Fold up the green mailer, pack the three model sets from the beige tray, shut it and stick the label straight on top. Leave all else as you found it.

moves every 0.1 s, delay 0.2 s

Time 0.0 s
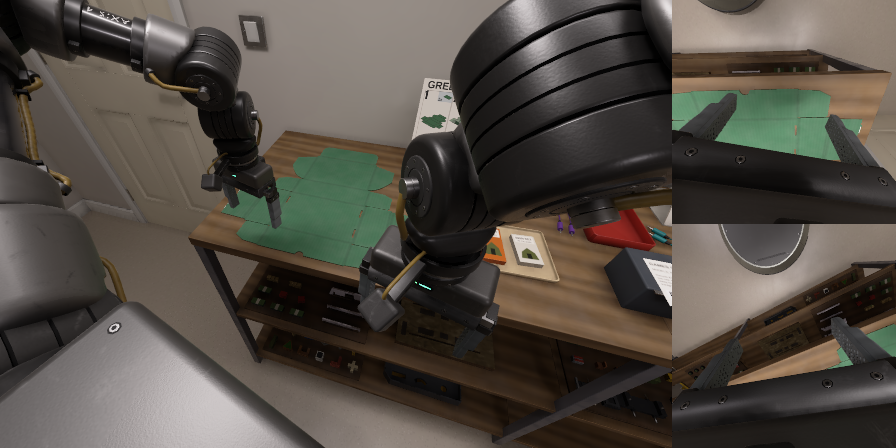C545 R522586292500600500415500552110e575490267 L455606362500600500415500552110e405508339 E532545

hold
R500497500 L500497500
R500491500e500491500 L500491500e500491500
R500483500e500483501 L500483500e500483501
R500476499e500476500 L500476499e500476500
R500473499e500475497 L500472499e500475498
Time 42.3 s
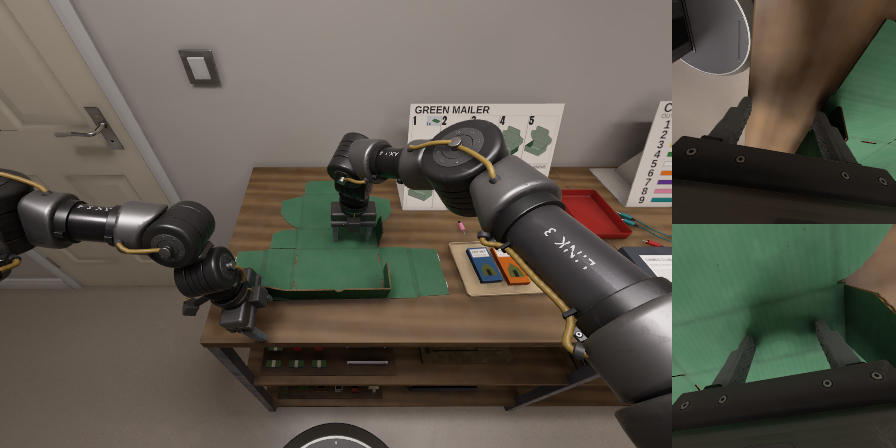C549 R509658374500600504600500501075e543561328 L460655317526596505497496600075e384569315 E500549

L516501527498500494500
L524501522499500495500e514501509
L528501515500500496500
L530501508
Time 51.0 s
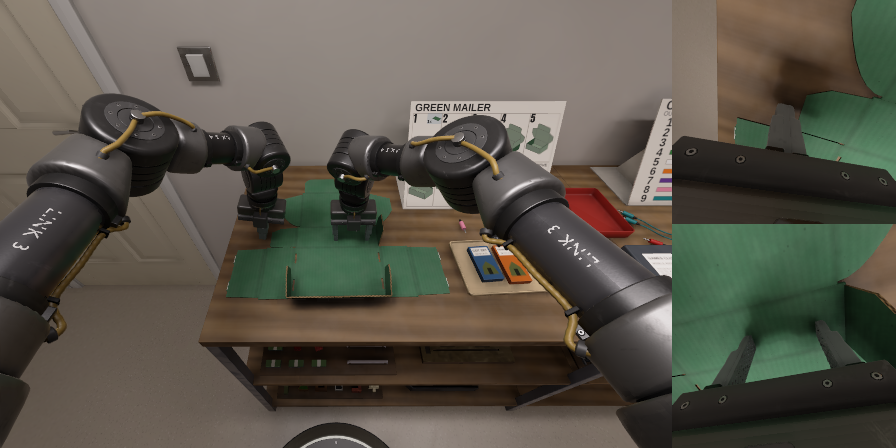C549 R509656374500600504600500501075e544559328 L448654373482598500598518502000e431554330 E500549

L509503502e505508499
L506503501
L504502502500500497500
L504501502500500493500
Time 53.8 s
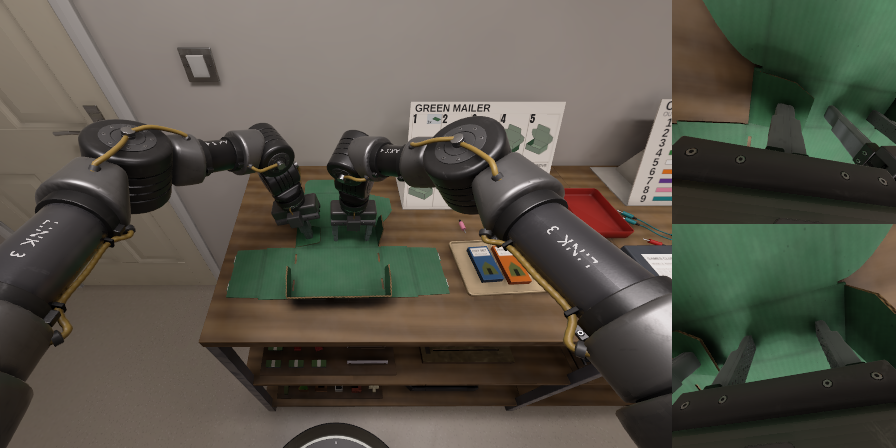C549 R509657374500600504600500501075e543560328 L481655374524597500597476502000e428562330 E500549

L480474502500500501500
L471476502500500503500
L466483502500500504500
L463491502499500505500
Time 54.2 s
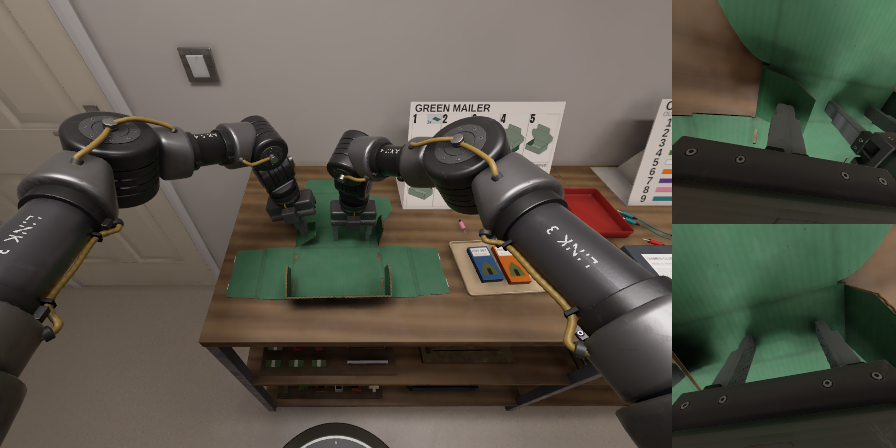C549 R509657374500600504600500501075e543560328 L477649374524597501597476501000e423558330 E500549

L471497501499500504500
L485500502
hold
hold
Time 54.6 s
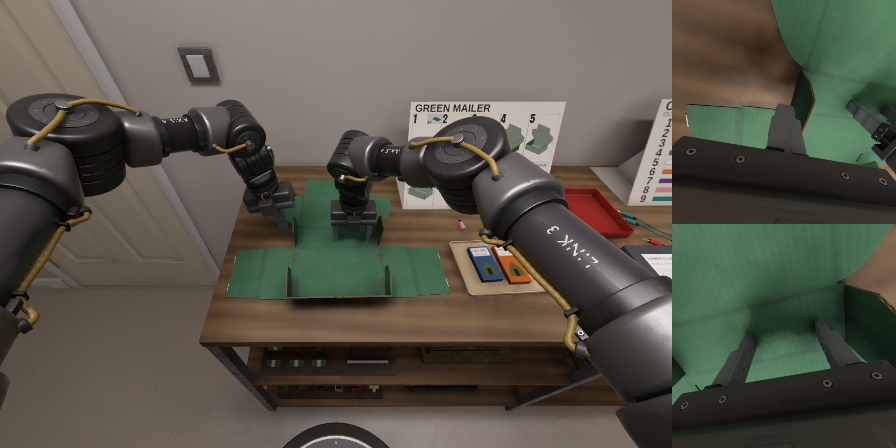C549 R509657374500600504600500501075e544560328 L463643373518598501598482502000e415552329 E500549

hold
hold
R500503499 L500503508501500502500
R500494496 L500505514502500504500
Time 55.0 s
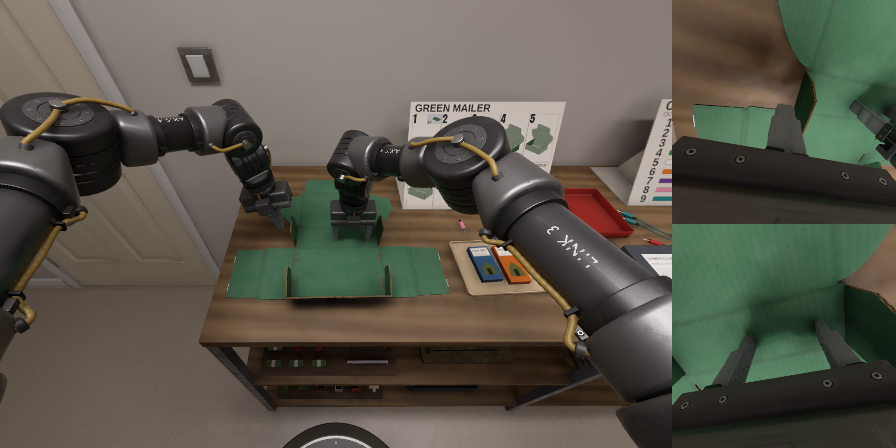C549 R509657374500600504600500501075e543560328 L462643373517598501598483502000e414552329 E500549

R501491480 L501505517503499505500
R503489462 L502504515504499505500
R504492451 L502503513505500505500
R503494451 L502503513504500505500
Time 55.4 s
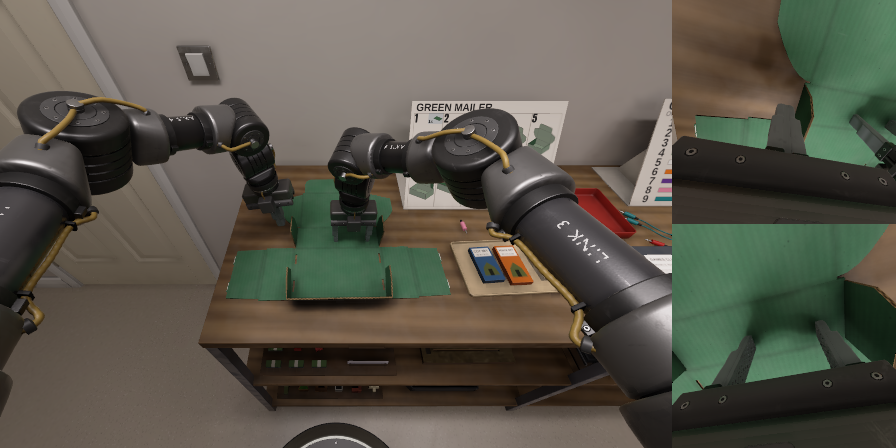C549 R510655369500600503600500501075e548556327 L463644377513599503599487502000e420552328 E500549

R502495452 L501504514504500505500
R502498455 L501505515504500505500
R501505464e508501500 L502505514504499504500
R501513476 L505504511503499503500
